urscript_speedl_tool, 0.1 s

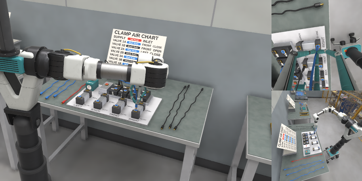R 45 838 1373, -9 99 14, -85 0 -53, 3, tips 0 -9 199, 6 4 198, -7 5 200. Base. Camera 1803, 2 48 87, 100 -5 0

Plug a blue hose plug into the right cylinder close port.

speedl(in_tool([0.000, 0.000, 0.000, 0.00, 0.00, 0.00]), a=5)
rq_move(255)
set_thumb([0.000, 0.000, 0.000])
set_index([0.000, 0.000, 0.000])
set_middle([0.000, 0.000, 0.000])
set_base([0.000, 0.000, 0.00])
